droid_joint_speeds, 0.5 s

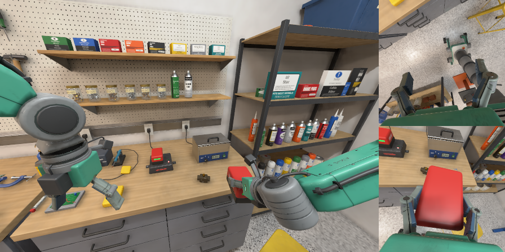R joints 116 39 53 138 -148 -76 -65, 492 -200 267, 81 1 -59, 1 -100 0, 77. L joints 170 12 19 132 -21 -44 32, 336 225 353, 0 0 -100, 0 -100 0, 116. Torso joints 491. Base. Head 0 22. Camera 135 -5 632, 93 0 -38, 0 -100 0

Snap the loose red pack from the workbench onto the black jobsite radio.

[0.00, 0.00, 0.00, -0.02, 0.00, 0.02, -0.01, 0.42, -0.02, -0.01, 0.00, -0.02, 0.00, -0.01, 0.00, 0.00, 0.000, -0.131, 0.004, -0.119, 0.00, 0.00]
